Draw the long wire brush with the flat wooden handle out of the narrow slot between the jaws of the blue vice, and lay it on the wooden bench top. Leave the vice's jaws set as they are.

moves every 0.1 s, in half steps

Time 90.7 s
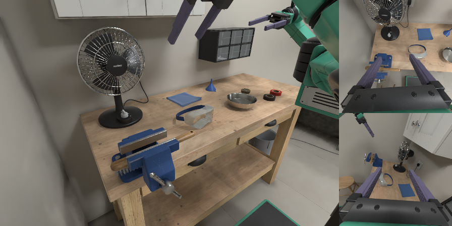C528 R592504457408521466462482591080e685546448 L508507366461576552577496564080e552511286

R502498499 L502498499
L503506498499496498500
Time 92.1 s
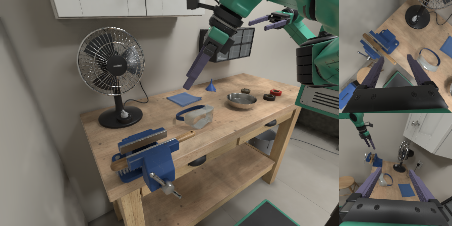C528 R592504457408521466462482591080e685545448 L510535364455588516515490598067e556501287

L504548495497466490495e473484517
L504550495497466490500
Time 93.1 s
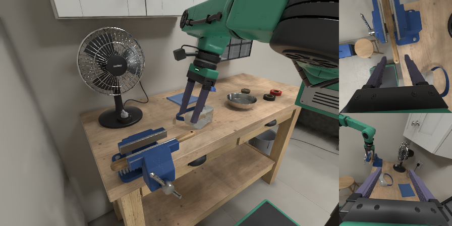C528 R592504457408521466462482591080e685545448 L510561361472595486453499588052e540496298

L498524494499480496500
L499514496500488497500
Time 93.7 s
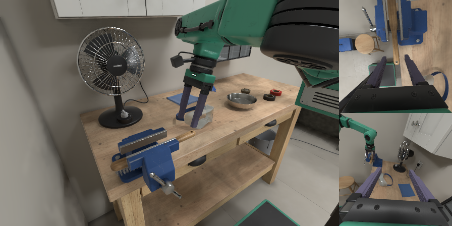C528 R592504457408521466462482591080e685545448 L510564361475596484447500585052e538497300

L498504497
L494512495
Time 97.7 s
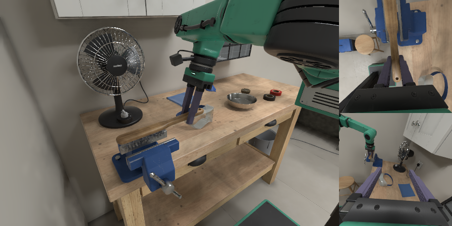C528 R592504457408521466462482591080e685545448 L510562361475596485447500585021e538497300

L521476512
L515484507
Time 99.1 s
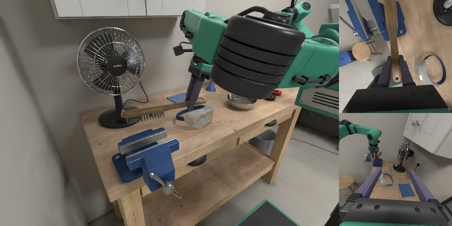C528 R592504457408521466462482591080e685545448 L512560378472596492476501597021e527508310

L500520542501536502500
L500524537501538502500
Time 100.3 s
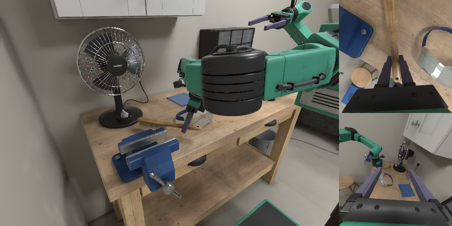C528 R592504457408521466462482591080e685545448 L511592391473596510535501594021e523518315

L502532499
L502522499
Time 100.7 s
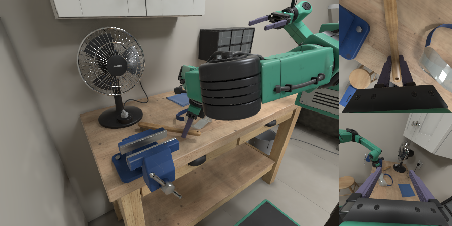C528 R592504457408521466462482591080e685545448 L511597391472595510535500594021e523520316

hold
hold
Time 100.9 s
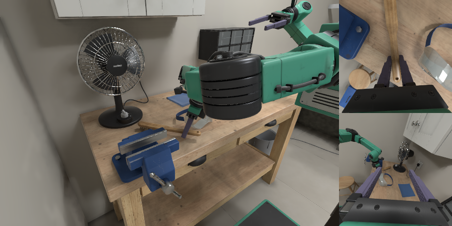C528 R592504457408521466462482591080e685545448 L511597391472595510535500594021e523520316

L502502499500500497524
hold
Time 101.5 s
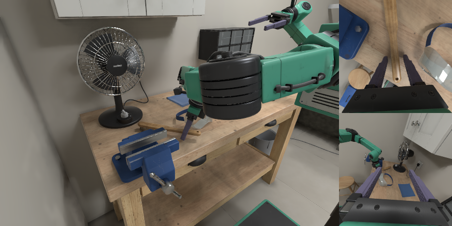C528 R592504457408521466462482591080e685545448 L511597391473596510535500594045e523520316

L503492498
L506484498
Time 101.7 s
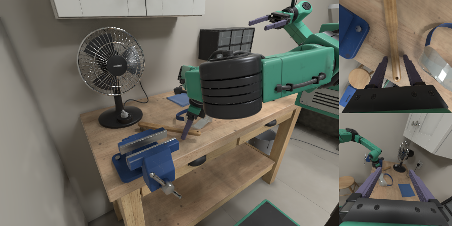C528 R592504457408521466462482591080e685545448 L512596391473596510535500594045e523520315

L509468499
L512450496
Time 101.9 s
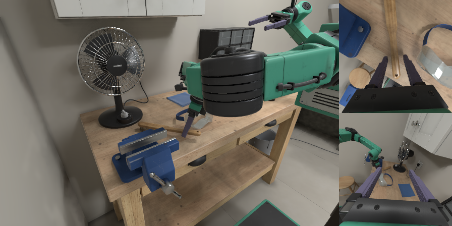C528 R592504457408521466462482591080e685545448 L513592391473596511535500594045e523519315

L517434493
L520422490
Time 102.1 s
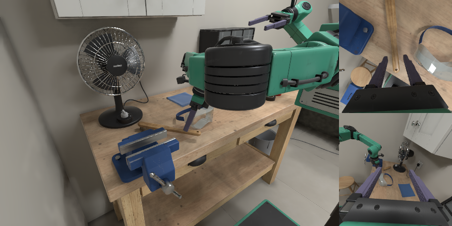C528 R592504457408521466462482591080e685545448 L514585390473596511535499594045e524515314

L522420489
L517426490
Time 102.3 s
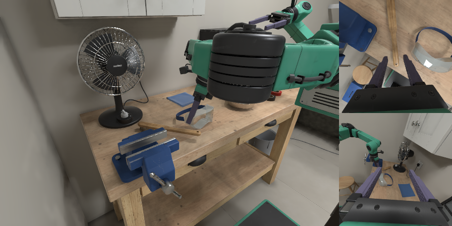C528 R592504457408521466462482591080e685545448 L517576389473596511535499594045e525512312

L514442492
L511460495
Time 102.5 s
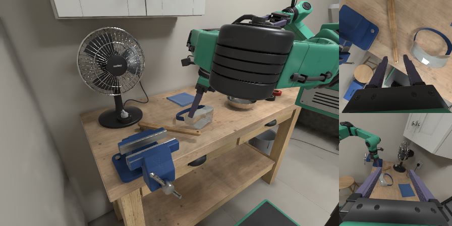C528 R592504457408521466462482591080e685545448 L518571389473596511535499594045e526510311

L508476497
hold
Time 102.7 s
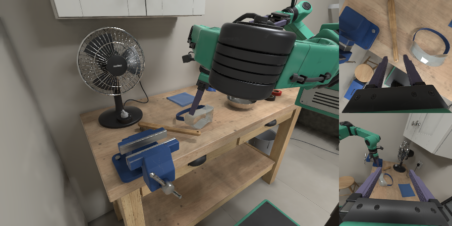C528 R592504457408521466462482591080e685545448 L518569389473596511535500594045e526509311

hold
hold
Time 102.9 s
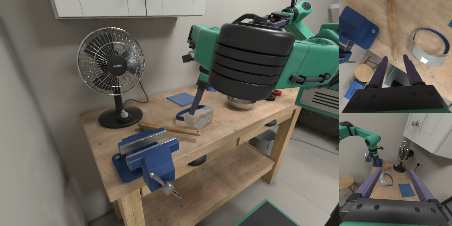C528 R592504457408521466462482591080e685545448 L518569389473596510535500594045e526510311

hold
hold
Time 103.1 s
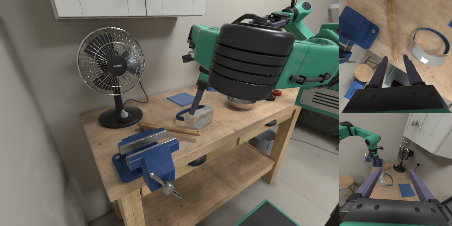C528 R592504457408521466462482591080e685545448 L518569389473596510535500594045e526510311

hold
hold
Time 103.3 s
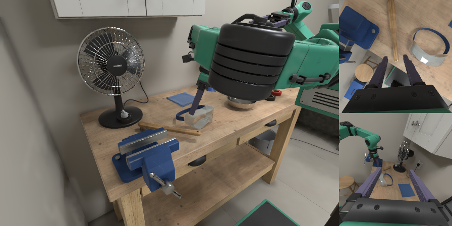C528 R592504457408521466462482591080e685545448 L518569389473596510535500594045e526510311

hold
hold
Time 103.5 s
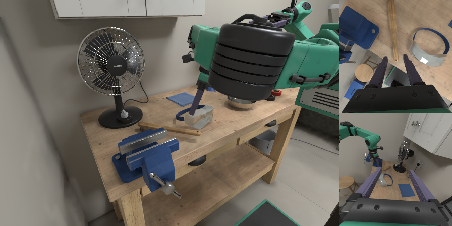C528 R592504457408521466462482591080e685545448 L518569389473596510535500594045e526510311

done
